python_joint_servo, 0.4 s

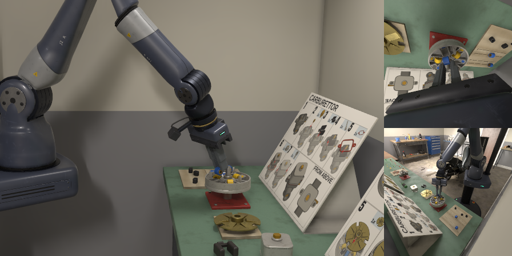R joints 44 40 96 34 31 -72, 456 -298 926, 42 0 -91, 0 100 0, 14. Torso joints 535. Camera -357 -1246 1276, 59 78 -20, 80 -60 2
arm.servo_j([0.776, 0.693, 1.671, 0.602, 0.540, -1.258])
arm.gripper.move(0.014)
torso.move(0.535)

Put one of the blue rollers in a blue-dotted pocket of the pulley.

arm.servo_j([0.775, 0.745, 1.681, 0.666, 0.484, -1.322])
arm.gripper.move(0.008)
